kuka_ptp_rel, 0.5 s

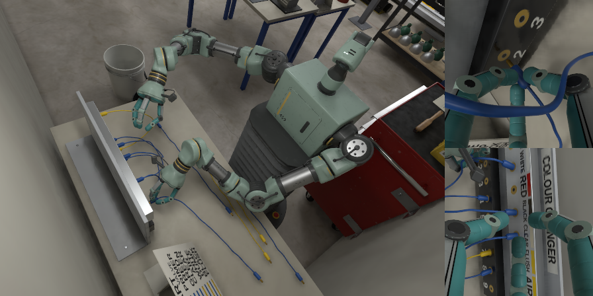R joints 64 62 -50 109 100 -61 76, 589 -248 281, 63 56 -54, 78 -46 43, 26, tips 0 -21 147, 18 10 147, -19 11 146. L joints 52 -8 -57 78 38 -118 154, 634 -59 89, 69 14 -71, -31 -83 -47, 9, tips 0 14 146, 9 -5 145, -11 -9 146. Torso joints 361. Base. Camera 785 269 1018, -44 -35 -83, -81 55 20

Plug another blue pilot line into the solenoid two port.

R: GRIP(26.5)
L: PTP_REL {A1 1.19, A2 0.01, A3 -0.52, A4 -2.92, A5 -0.67, A6 3.38, A7 -1.34}
L: GRIP(0.0)
